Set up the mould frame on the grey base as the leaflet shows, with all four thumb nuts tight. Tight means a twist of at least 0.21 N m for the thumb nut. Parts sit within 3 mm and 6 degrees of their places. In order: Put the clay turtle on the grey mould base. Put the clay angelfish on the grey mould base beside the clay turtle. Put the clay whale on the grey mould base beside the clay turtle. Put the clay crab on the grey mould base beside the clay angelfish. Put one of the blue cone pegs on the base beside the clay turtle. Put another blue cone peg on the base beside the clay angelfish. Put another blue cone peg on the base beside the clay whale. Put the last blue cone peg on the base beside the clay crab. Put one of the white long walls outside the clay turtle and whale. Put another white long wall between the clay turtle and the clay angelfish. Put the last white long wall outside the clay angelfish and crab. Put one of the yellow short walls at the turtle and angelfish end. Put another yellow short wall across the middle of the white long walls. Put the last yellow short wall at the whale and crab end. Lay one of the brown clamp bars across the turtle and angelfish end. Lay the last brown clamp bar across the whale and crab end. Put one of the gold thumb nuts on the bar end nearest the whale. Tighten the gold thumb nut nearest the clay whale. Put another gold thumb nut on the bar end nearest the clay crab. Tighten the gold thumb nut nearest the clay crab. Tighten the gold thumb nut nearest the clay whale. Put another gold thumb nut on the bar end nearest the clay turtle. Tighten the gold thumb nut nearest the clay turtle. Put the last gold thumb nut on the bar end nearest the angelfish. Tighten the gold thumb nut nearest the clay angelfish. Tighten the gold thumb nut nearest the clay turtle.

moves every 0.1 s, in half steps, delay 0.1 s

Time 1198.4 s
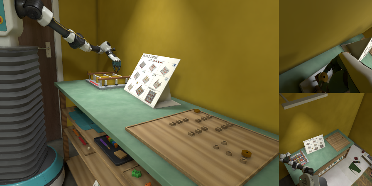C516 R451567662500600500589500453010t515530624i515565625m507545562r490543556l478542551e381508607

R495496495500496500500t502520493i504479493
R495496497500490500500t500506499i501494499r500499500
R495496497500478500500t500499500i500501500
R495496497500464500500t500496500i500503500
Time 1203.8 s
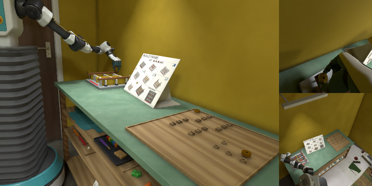C516 R451567662500600500590500457011t515528624i515563626m507545563r490541556l478542551e382509606

R493496497500504500500
hold
hold
R494496499500496500500t503520494i504479493
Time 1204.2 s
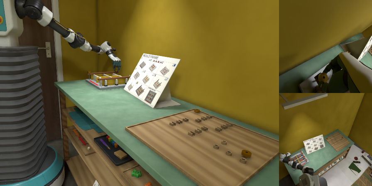C516 R451567662500600500588500453011t515528624i515564626m507545563r490543556l478542551e381508607

R494496499500490500500t501505499i501495499
R494496499500478500500t500498500i500501500
R494496499500464500500t499496500i499503499
R495498497500444502500t500493500i500505499m500500501r500499501l500500501
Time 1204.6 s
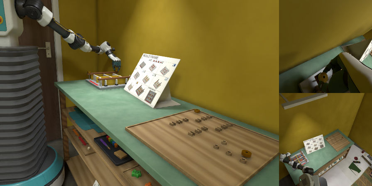C516 R450567662500600500594500466014t515527624i515568626m507545563r490543556l478542551e383513601

R497496496500428502500i501505499m500499505r500498504l501498503
R499494496502416500500t500497500m500499506l501497504
R499494496502402500500i500501500m499500506r500499506l500499504
R497496496500390500500t500501500m499500506r500499505l500499503
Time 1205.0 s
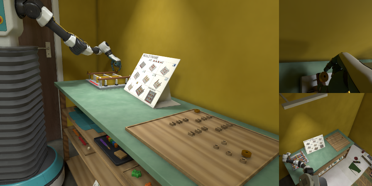C516 R450568662500600500598500521022t515521624i515573625m507544569r490541560l478540555e396518580

R498494498500386502500i500499500m500500505r500500504
R498494498500390502500i500499500m500500502r500500502l500500502
R500492500502406502500m500500502r500500502l500500502
R500492500502426500500
